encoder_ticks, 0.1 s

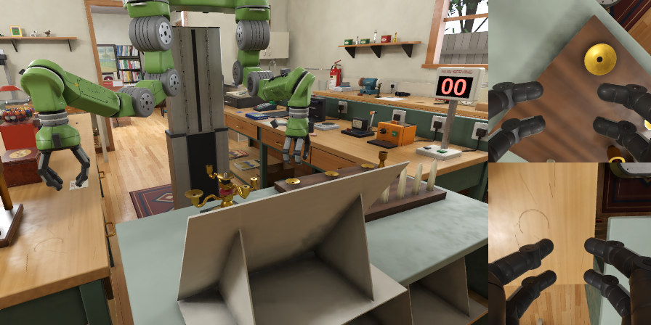R joints 47 -12 73 53 117 151 -19, 371 -508 1030, 0 0 -100, 0 100 0, 29, tips 18 -23 147, 18 22 147, -18 22 147, -18 -22 147. L joints -7 -30 96 36 45 -126 0, 469 144 995, 0 -1 -100, -62 79 -1, 46, tips 18 31 131, 18 -31 130, -18 -31 130, -18 31 130. Torso joints 815. Base. Camera 1216 -419 1321, -84 42 -33, 45 89 -2
2582,1916,2878,2645,3384,3765,1826,29,18,-23,147,18,22,147,-18,22,147,-18,-22,147,1964,1703,3137,2456,2557,617,2045,46,18,31,131,18,-31,130,-18,-31,130,-18,31,130,815,0,0,2048

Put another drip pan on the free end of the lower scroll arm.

2581,1916,2878,2646,3384,3764,1827,30,18,-23,146,18,23,147,-18,23,147,-18,-23,147,2053,1682,3119,2488,2547,625,1942,46,19,31,131,18,-31,131,-18,-31,131,-18,31,131,815,0,0,2048
